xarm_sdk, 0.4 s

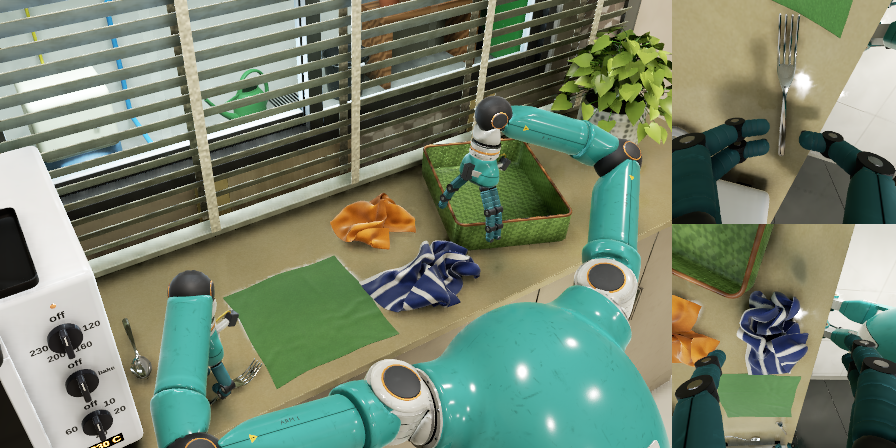R 412 -181 161, -6 19 -98, -99 -12 4, 126, tips 0 -75 146, 12 74 147, -12 74 147. L 366 441 58, 1 0 -100, -96 -29 -1, 28, tips 0 23 129, 12 -22 131, -12 -22 131. Base. Camera -439 632 1055, 68 -39 -62, -51 -86 -1
right.set_servo_cartesian([412.4, -181.2, 160.6, 177.9, 11.1, -83.6])
right.set_gripper_position(850)
right.move_thumb(0.0, -74.9, 145.6)
right.move_index(11.5, 73.6, 146.7)
right.move_middle(-11.5, 73.6, 146.7)
left.set_servo_cartesian([366.1, 440.8, 58.4, -179.5, -0.1, -73.1])
left.set_gripper_position(190)
left.move_thumb(0.0, 23.4, 129.4)
left.move_index(11.5, -21.9, 130.6)
left.move_middle(-11.5, -21.9, 130.6)
base.move(0.0, 0.0, 0.0)

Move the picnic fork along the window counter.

right.set_servo_cartesian([418.7, -161.2, 166.9, 179.7, 3.9, -70.3])
left.set_servo_cartesian([366.0, 440.8, 58.9, -179.5, -0.2, -73.1])
left.set_gripper_position(192)
left.move_thumb(0.0, 24.0, 129.6)
left.move_index(11.5, -22.0, 130.2)
left.move_middle(-11.5, -22.0, 130.2)
